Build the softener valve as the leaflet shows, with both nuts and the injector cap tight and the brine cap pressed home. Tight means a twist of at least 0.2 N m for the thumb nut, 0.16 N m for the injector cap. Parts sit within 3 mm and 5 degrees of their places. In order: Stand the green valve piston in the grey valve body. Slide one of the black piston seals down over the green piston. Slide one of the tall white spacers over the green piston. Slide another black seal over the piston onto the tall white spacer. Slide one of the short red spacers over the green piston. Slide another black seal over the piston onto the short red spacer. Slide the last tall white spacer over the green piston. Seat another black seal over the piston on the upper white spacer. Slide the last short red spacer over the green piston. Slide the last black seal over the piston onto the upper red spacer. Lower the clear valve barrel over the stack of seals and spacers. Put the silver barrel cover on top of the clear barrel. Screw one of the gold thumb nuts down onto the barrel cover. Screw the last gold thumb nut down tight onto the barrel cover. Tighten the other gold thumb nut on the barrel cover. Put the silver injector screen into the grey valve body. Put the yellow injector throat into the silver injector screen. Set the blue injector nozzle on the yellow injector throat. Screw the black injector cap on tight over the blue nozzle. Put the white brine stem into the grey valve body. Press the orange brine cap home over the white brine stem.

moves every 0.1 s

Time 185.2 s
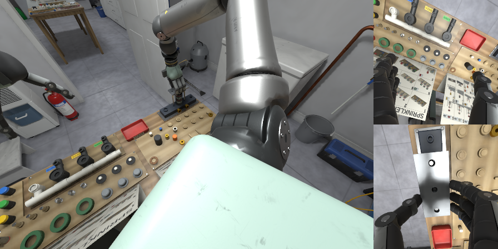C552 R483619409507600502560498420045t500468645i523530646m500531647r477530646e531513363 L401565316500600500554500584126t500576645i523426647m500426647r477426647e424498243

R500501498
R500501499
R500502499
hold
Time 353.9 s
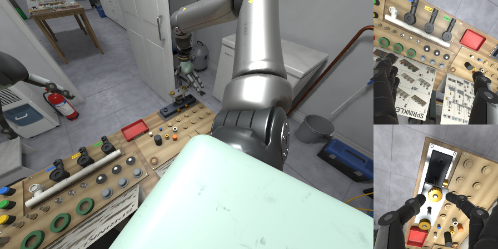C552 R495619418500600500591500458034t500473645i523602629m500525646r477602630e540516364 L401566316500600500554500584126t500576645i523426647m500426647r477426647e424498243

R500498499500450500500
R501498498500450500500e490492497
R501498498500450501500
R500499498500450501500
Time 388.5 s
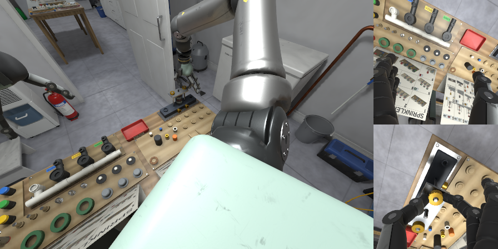C552 R494622418500600499593500464020t500480644i523581644m500518646r477587641e538516364 L401566316500600500554500584126t500576645i523426647m500426647r477426647e424498243

hold
R500498498501503500500
R500498498501505500500i500498501
R501498498500505501500
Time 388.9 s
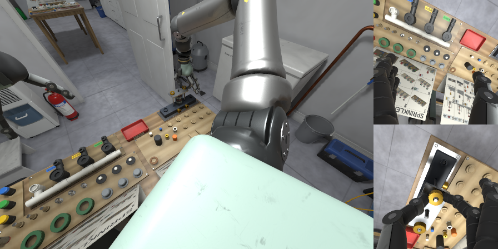C552 R494622418500600500592500461019t500481644i523579645m500518646r477586642e538516364 L401566316500600500554500584126t500576645i523426647m500426647r477426647e424498243

R501499498500505501500
R501499498500503500500
hold
hold
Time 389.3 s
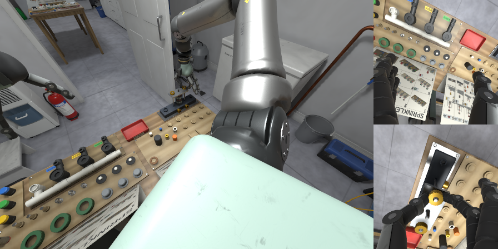C552 R494622418500600500590500457019t500481644i523578645m500518646r477586642e539516364 L401566316500600500554500584126t500576645i523426647m500426647r477426647e424498243

R501498498500505500500
R501498498500509500500
R501499498500507500500
hold
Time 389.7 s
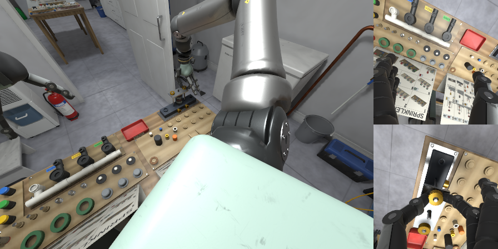C552 R494622418500600499586500449019t500481644i523578645m500518646r477586642e539517364 L401566316500600500554500584126t500576645i523426647m500426647r477426647e424498243

hold
R501498498500505500500
R501498498500509500500
R501498498501507500500
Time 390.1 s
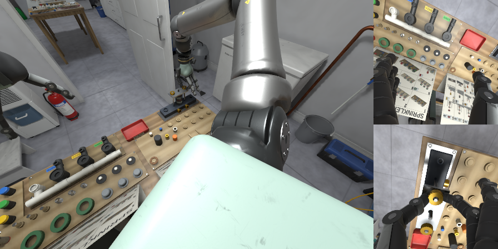C552 R494622418500600499582499443019t500481644i523578645m500518646r477586642e539517364 L401566316500600500554500584126t500576645i523426647m500426647r477426647e424498243

hold
hold
R501498498500505501500
R501498498500509501500
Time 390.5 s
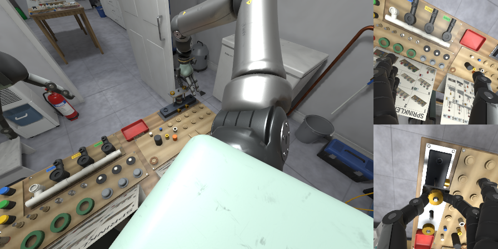C552 R494622418500600500579500439019t500481644i523578645m500518646r477586642e540517364 L401566316500600500554500584126t500576645i523426647m500426647r477426647e424498243

R501498498500507500500
hold
hold
R501498498500506500500
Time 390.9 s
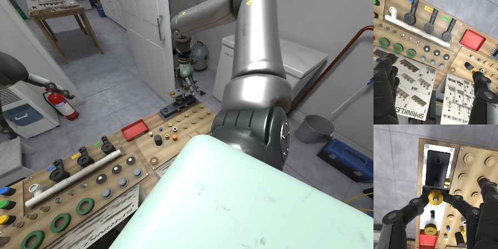C552 R494622418500600500576500435019t500481644i523578645m500518646r477586642e540518365 L401566316500600500554500584126t500576645i523426647m500426647r477426647e424498243

R501498498500510500500
R501498498500507500500
hold
hold
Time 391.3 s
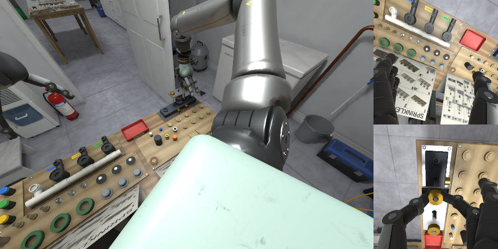C552 R494622418500600499571499429019t500481644i523578645m500518646r477586642e540518365 L401566316500600500554500584126t500576645i523426647m500426647r477426647e424498243

R501498498500506500500
R501498498500510500500
R501498498501507501500
hold
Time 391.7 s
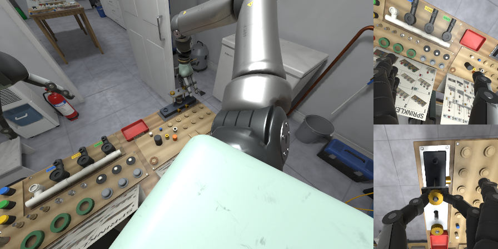C552 R494622418500600500564500423019t500481644i523578645m500518646r477586642e541519365 L401566316500600500554500584126t500576645i523426647m500426647r477426647e424498243

R501498498500501500500
hold
hold
R501498499500506500500
